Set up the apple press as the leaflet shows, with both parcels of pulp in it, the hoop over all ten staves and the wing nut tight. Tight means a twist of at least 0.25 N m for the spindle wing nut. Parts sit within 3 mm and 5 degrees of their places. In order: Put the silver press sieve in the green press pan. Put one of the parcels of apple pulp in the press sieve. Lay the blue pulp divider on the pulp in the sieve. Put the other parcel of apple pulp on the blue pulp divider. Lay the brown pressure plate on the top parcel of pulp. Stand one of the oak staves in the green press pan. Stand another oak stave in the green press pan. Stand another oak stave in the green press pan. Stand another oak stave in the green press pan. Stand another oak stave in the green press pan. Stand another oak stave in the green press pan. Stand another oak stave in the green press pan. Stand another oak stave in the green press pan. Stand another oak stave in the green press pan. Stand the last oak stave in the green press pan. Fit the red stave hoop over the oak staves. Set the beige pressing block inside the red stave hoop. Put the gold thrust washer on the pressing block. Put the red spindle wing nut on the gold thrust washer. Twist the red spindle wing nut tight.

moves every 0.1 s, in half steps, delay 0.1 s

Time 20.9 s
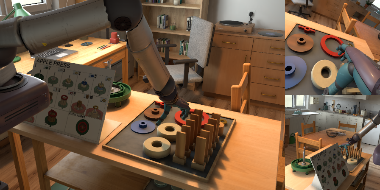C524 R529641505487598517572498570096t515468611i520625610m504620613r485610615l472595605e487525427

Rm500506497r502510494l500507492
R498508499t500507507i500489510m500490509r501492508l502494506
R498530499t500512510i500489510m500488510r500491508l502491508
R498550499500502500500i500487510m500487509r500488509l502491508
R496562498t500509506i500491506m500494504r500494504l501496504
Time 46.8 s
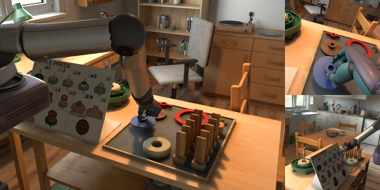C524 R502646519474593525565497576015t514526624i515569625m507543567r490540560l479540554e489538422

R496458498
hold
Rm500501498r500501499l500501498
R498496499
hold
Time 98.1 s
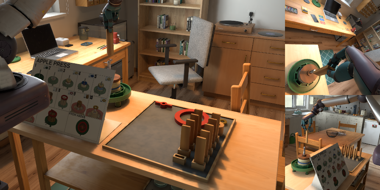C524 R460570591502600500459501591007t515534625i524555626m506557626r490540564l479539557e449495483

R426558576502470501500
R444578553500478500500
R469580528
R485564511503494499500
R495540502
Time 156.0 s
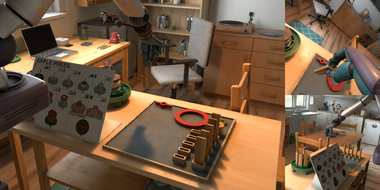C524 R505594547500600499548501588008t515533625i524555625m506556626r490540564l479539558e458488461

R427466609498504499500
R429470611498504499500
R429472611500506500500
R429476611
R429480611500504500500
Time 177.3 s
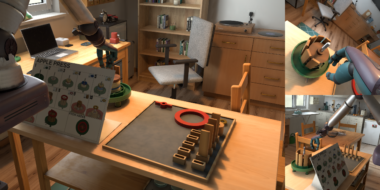C524 R460608567501600498551501586025t515527625i524566625m507567625r490540566l479539560e419488493

R594468398489498506500
R594468396489498506500
R594470396491498505500
R594474396491498505500
R593480393493498506500
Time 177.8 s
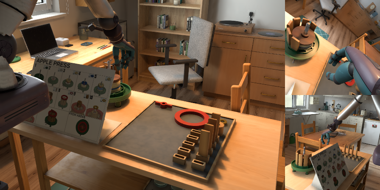C524 R479601546497600490550510586025t515527625i524566625m507567625r490540566l479539560e439481474

R593486393494498504500e577502402
R593492393
R595496394497498503500
R593502393
R596506392
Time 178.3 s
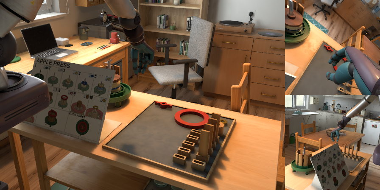C524 R499598525495599486548514586025t515527625i524566625m507567625r490540566l479539560e454481454

R593512393502498501500
R593516393504498500500
R591522393505498498500
R591528395508500497500
R589534394508500497500
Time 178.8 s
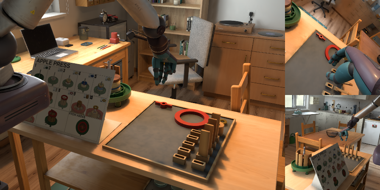C524 R519601503495599487547514587025t515527625i524566625m507567625r490540566l479539560e466488434

R588536396508498497500
R588538396509498495500
R587538397510498496500
R587540397510500496500
R586540397510500496500
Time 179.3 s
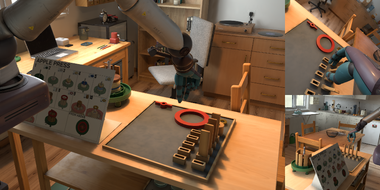C524 R536608484497600492546508588025t515527625i524566625m507567625r490540566l479539560e475502414

R578542404509500495500
R569542416508498497500
R548540442
R527534466
R509522489501500498500
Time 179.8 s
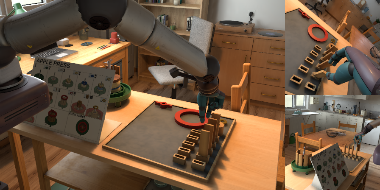C524 R554617464499600499546501589025t515527625i524566625m507567625r490540566l479539560e479520400

hold
R498502499
hold
hold
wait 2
R495498502
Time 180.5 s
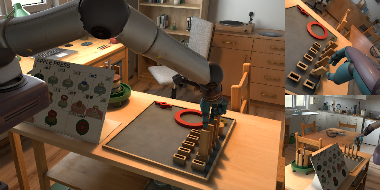C524 R556621462500600500546500589025t515527625i524566625m507567625r490540566l479539560e480523399

hold
hold
hold
R497514501
R497530501503500499500
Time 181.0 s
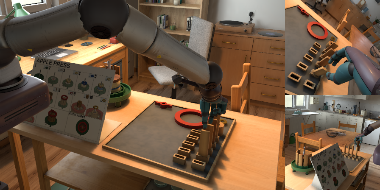C524 R555621462500600500546500589025t515527625i524566625m507567625r490540566l479539560e480522400

R497542501
R498544499
R498536499
R498528499
R497516501
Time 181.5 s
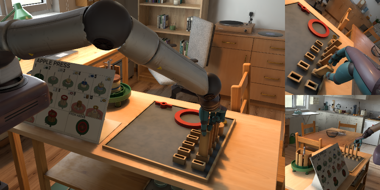C524 R555629463500600501546499589025t515527625i524566625m507567625r490540566l479539560e481528399

hold
hold
hold
Rt500507500i500495500m500494500
hold
Rt500507500i500495500m500494500
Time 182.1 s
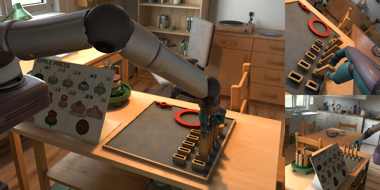C524 R555630463500600501546499589023t515528625i524566625m507566626r490540566l479539560e482530399

Rt500506500i500495500m500494500
Rt500506500i500495500m500494500
Rt500506500i500495500m500494500
Rt500501499i500494500m499499499
Rt501505498i500499499m499498498l500500499
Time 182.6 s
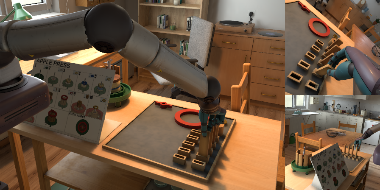C524 R555630463500600501546499589007t515536626i524558626m507557627r490540566l479539560e482530399

R498488499r500500499
R498468499
R498442499t500505499m500498500l500500499
R496420498
R482414508
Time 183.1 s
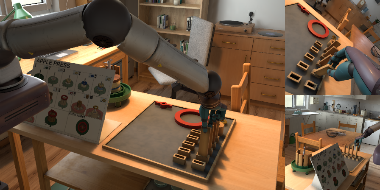C524 R555625463500600501546499589007t515536625i524559625m506558626r491540565l479539558e481527399

R459420520
R429438536
R404454549
R386466557
R378470560
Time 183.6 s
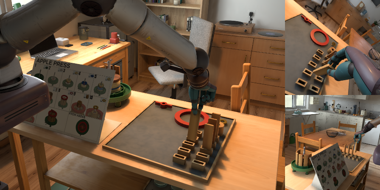C524 R544611469501600501546499589007t515536625i524559625m506558626r491540565l479539558e475512399

R377472562
R377474562
R379474563
R380474561
R391476555
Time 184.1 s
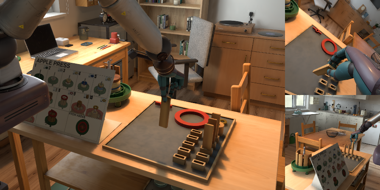C524 R519605482501600501546499589007t515536625i524559625m506558626r491540565l479539558e467496405

R408480545
R436486530
hold
hold
R496498500
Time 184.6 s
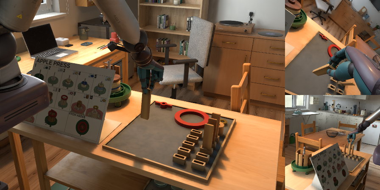C524 R504602489501600501546499589007t515536625i524559625m506558626r491540565l479539558e461486413

hold
hold
R496492520500502500500
R496484542500506500500
R491472574500510500500
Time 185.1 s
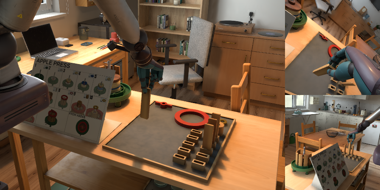C524 R504602490500600501546499589007t515536625i524559625m506558626r491540565l479539558e461486414

R490462599498514499500
R485458617499516497500
R483456625499516497500
R480456628499518497500
R477458629501518498500
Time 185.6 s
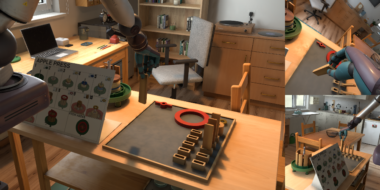C524 R502595512500600500555500584007t515536625i524559625m506558626r491540565l479539558e455478437

R474460628502518496500
R470464626502520496500
R467466627500520496500
R464470630499520497500
R460472630499522497500
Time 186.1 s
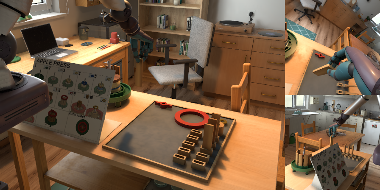C524 R497589535501600500565499576007t515536625i524559625m506558626r491540565l479539558e438476466

R458476630499522497500
R452482627500524496500
R450486628500524496500
R446490627500524496500
R444492626500526496500
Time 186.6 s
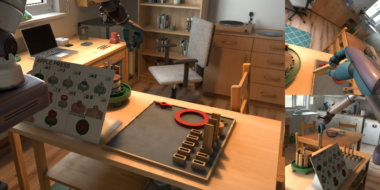C524 R488584565503600498578499563007t515536625i524559625m506558626r491540565l479539558e417484490

R445494624499526497500
R446494622499526497500
R449498615499524497500
R455504600499520497500
R467514571501514498500
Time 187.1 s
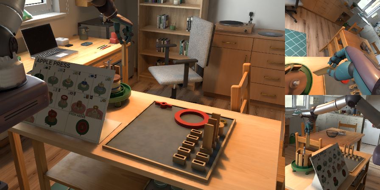C524 R477583591504600497588498548007t515536625i524559625m506558626r491540565l479539558e403502506

R481520540501508498500
R494516515
hold
R501502498
hold
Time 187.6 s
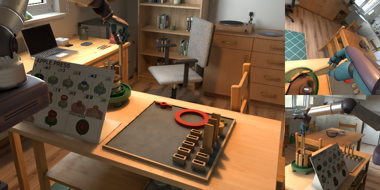C524 R473586598505600496590497543007t515536625i524559625m506558626r491540565l479539558e402513512

hold
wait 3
R503498493
R505498493
hold
hold
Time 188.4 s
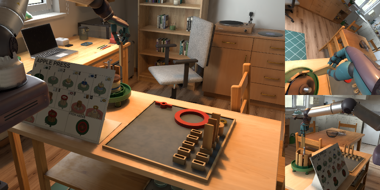C524 R474587598505600496590497543007t515536625i524559625m506558626r491540565l479539558e402512512

R502498496
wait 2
R502510496500502500500
R502524496
R503552497
R503574499
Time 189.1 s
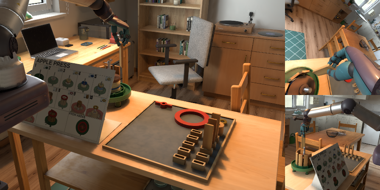C524 R474589598505600496590497543007t515536625i524559625m506558626r491540565l479539558e403513512

R501592498
R502598496
R502588496502502501500
R502574496
R502558496
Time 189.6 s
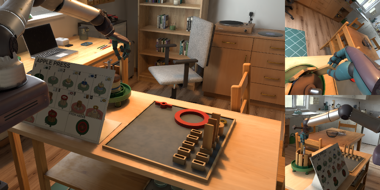C524 R474606598505600496591497542007t515536625i524559625m506558626r491540565l479539558e403523516

R499550497
R499544497
R499542497
R502536496
R502530496
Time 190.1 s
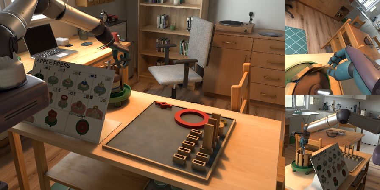C524 R474617598505600497591497542007t515536625i524559625m506558626r491540565l479539558e403529517

R502518496
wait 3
Rt500502499i500499500m500499499
Rt500499500i500500501m500499500
Rt500498500i500502500m500502500
Rt500496500i500504499m500505500
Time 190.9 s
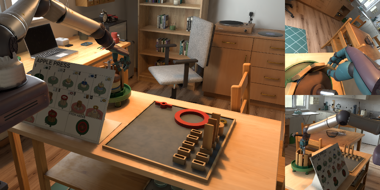C524 R474621598505600497591497542008t515536625i524559626m506558626r491540565l479539558e404532518

Rt500490499i500510499m500510499
Rt500492499i500506500m500508499r500500501l500500501
Rt500495500m500504500
Rt500499500
R501488498
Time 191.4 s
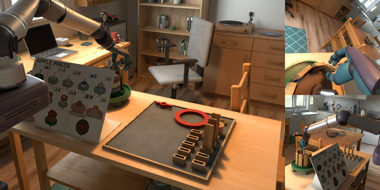C524 R474621598505600497591497542025t515526624i524566625m506567626r491540565l479539559e404532518

R502468496t500501500
R511448483500496500500
R529434456500494500500
R549438427500490500500
R563452405499486502500
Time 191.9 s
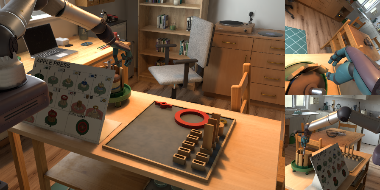C524 R477613595505600497590497544024t515527625i524566625m506567626r491540565l479539559e404526517

R572470393501484503500
R574480388501482503500
R577486385502482501500
R577488385500482500500
R577490385499482502500
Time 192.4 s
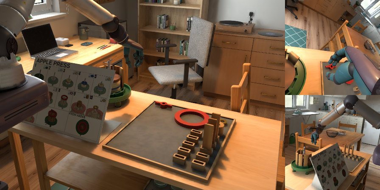C524 R492608573504600498584498554024t515527625i524566625m506567626r491540565l479539559e414507508

R577490385501482503500
R577490385501484503500
R577492385502484501500
R576496384502482501500
R577498385501482503500
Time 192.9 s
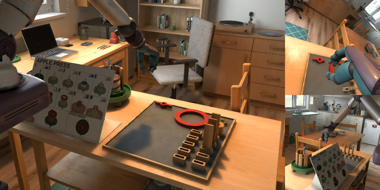C524 R506606552503600498578499563024t515527625i524566625m506567626r491540565l479539559e436494492

R577500385501482503500
R577502387501482503500
R577506387502484501500
R577508385502484501500
R577510385502484501500
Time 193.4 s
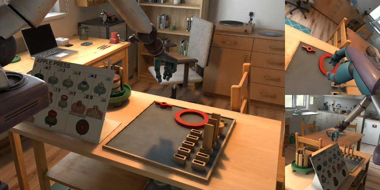C524 R522607529502600499569499572024t515527625i524566625m506567626r491540565l479539559e461491465

R577512385501482503500
R577514385501482503500
R577518385501484503500
R575520386502484501500
R574520388500484500500
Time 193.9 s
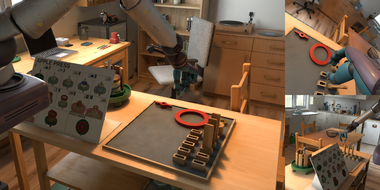C524 R540611503501600499559500581024t515527625i524566625m506567626r491540565l479539559e477501434

R574520388500482500500
R574520388499482502500
R570522392501484503500
R562526402502486501500
R546528424502490501500
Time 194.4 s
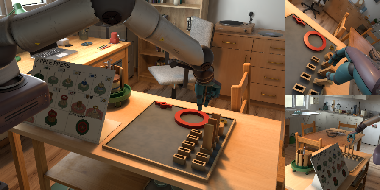C524 R556615481500600500548500588024t515527625i524566625m506567626r491540565l479539559e483518412

R529528451
R514522476500496500500
R503514493
hold
hold
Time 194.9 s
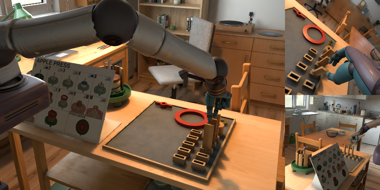C524 R561620473500600500545500590024t515527625i524566625m506567626r491540565l479539559e484528407

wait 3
R496498500
R495498502
R495496502
hold
hold
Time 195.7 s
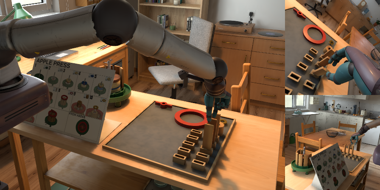C524 R561621473500600500544500590024t515527625i524566625m506567626r491540565l479539559e484528407

hold
R498514499500502500500
R498532499
R498544499
R498546499
R496538498
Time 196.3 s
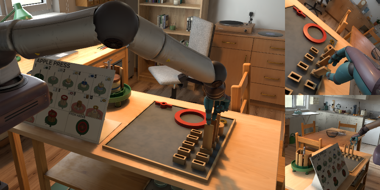C524 R561625473500600500545500589024t515527625i524566625m506567626r491540565l479539559e485530407

R496528498
R498516499
hold
hold
hold
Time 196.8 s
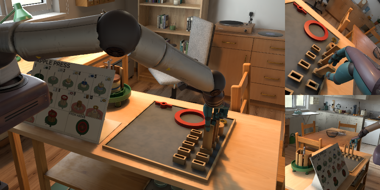C524 R561630473500600500545500589024t515527625i524566625m506567626r491540565l479539559e486534408

Rt500505500i500495500m500494499
hold
Rt500505500i500495500m500494500
Rt500505500i500495500m500495500
Rt500505500i500495500m500495500
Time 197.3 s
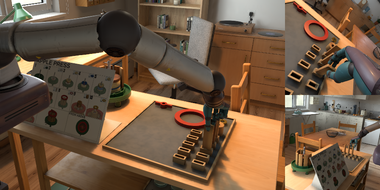C524 R561631473500600500545500589013t515532625i524561625m506560625r491540565l479539559e486534408

Rt500505500i500495500m500495500
Rt500501500i500494500m500497500
Rt500503499i499499499m500499499
R496494498i499500499r499501499
R496478498l500500499
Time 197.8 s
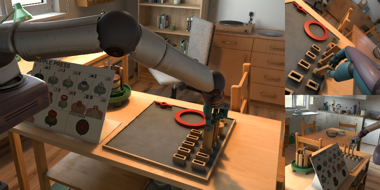C524 R561630473500600500545500589007t515534625i524556626m506557625r491540565l479539559e486534408

R496454498
R498430499e486456492
R493414501e485446494
R471416512e478434491
R446426527e473424493
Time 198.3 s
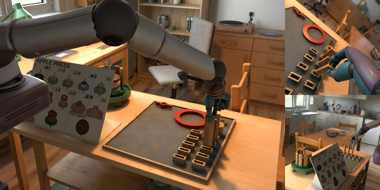C524 R561621473500600500545500589008t515535625i524558625m506558625r490541565l478539558e484528407

R415446543e468418498
R394460554e465414505
R381468559500500500500e463414515
R377472562
R377472562
